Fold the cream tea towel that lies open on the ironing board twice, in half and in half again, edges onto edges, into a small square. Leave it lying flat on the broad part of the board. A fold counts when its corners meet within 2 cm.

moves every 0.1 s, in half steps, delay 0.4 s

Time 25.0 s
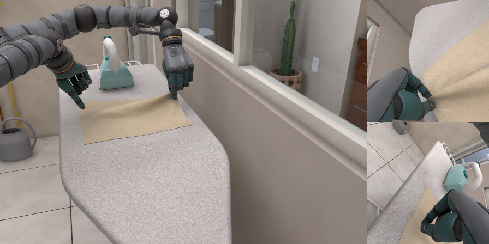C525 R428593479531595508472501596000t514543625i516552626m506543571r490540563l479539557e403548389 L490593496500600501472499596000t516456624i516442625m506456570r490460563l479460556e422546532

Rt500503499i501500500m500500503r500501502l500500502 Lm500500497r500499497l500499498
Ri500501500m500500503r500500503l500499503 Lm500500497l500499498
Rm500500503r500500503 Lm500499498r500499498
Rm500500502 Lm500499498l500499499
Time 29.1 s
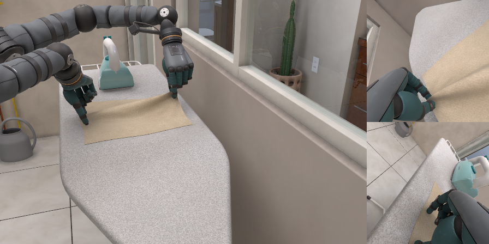C525 R429601479525597506472501596036t515512624i515582625m506543574r490541566l479539559e404554391 L490592496500600501472499596000t516456624i516442625m506455563r490457556l478458551e422545532

R499506498t500505500i500495500
hold
hold
Rt501505500i501495500
hold
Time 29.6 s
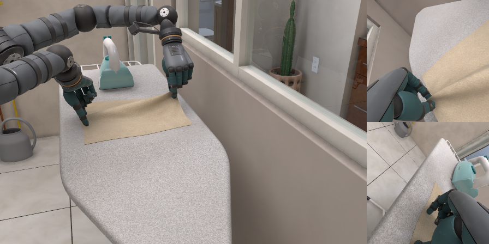C525 R429602479525597507472500596035t515512624i515580625m506543574r490541566l479539559e404554391 L489592496500600501472499596000t516456624i516442625m506455563r490457556l478458551e422545532

hold
Rt501505500i500495500
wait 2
Rt501505500i501495500
Ri501495500
Rt501505500
Rt501505500i501494500
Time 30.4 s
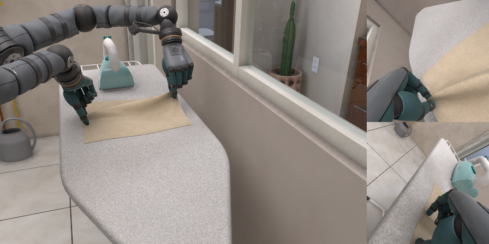C525 R429602479525597507472500596029t514516625i514577625m506543574r490541566l479539559e404554391 L489592496500600501472499596000t516456624i516442625m506455563r490457556l478458551e422545532

Rt501505500
Rt501506500
Rt501506500i501494500
Rt501506500i501493500
Rt501507500
Rt501507499i500492499
Rt501507499i500492499
